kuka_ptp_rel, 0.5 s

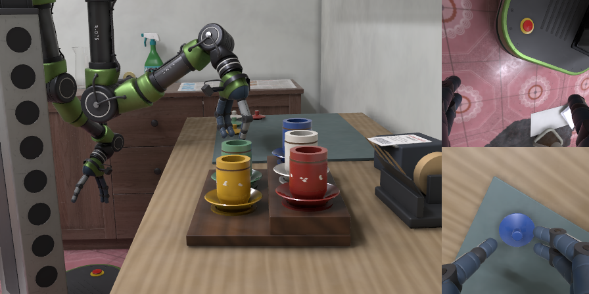R joints 50 -10 132 -28 -92 -142, 253 -507 843, 0 0 -100, 11 99 0, 44, tips 0 -31 146, 12 30 147, -12 30 147. L joints 20 0 52 -4 -109 -6, 218 279 484, -28 -11 -95, -93 -23 30, 126, tips 0 75 145, 12 -74 147, -12 -74 147. Torso joints 549. Base. Camera -596 -1468 1114, 62 75 -23, 76 -65 -3

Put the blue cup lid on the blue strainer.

R: PTP_REL {A1 0.07, A2 -1.16, A3 -2.03, A4 0.02, A5 2.86, A6 1.43}
R: GRIP(24.0)
R: SET_thumb({thumb_x 0.0, thumb_y 5.5, thumb_z -1.8})
R: SET_index({index_x 0.0, index_y -3.3, index_z -0.9})
R: SET_middle({middle_x 0.0, middle_y -2.8, middle_z -1.0})
